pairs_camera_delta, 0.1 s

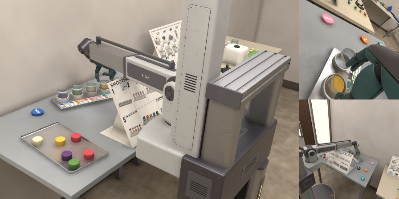R -246 -115 2096, -7 89 44, 90 -14 41, 58, tips 15 11 122, 24 84 123, 7 83 123, -8 31 78, -18 32 70. Base. Camera 914, 6 -90 -44

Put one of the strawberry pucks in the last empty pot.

position x=+1 y=-13 z=-8 grip=+1 thumb thumb_x=+0 thumb_y=+0 thumb_z=+0 index index_x=+0 index_y=+0 index_z=+0 middle middle_x=+0 middle_y=+0 middle_z=+0 ring ring_x=+0 ring_y=+0 ring_z=+0 little little_x=+0 little_y=+0 little_z=+1 | base forward=+0 left=+0 turn_left=+0.0
